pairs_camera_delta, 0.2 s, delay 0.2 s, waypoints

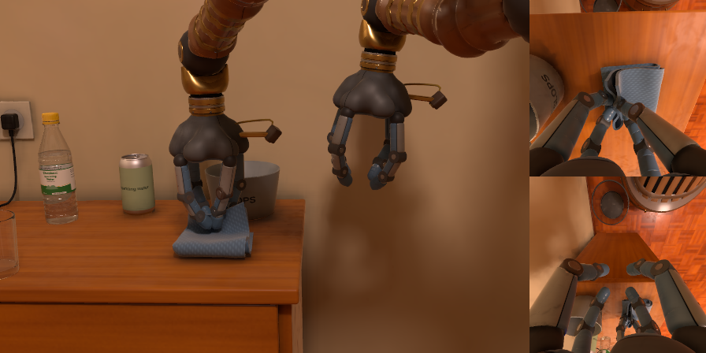R 168 -4 1068, -11 96 25, -76 8 -64, 50, tips 0 -35 179, 35 0 179, 0 35 179, -35 0 179. L -90 70 1058, 4 97 25, 63 17 -76, 2, tips 0 6 181, 18 -3 180, 1 -16 178, -14 1 179. Camera 369, -3 -97 -24

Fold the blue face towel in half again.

R: position x=+0 y=+0 z=+0 rotation rx=-0.1 ry=+0.1 rz=-0.2 grip=-1 thumb thumb_x=+0 thumb_y=+0 thumb_z=+0 index index_x=+0 index_y=+0 index_z=+0 middle middle_x=+0 middle_y=+0 middle_z=+0 ring ring_x=+0 ring_y=+0 ring_z=+0 | L: position x=-1 y=-11 z=-10 rotation rx=-0.1 ry=+0.0 rz=+0.0 grip=-1 thumb thumb_x=+0 thumb_y=-19 thumb_z=-12 index index_x=-25 index_y=+4 index_z=-15 middle middle_x=-1 middle_y=+23 middle_z=-14 ring ring_x=+24 ring_y=-1 ring_z=-15
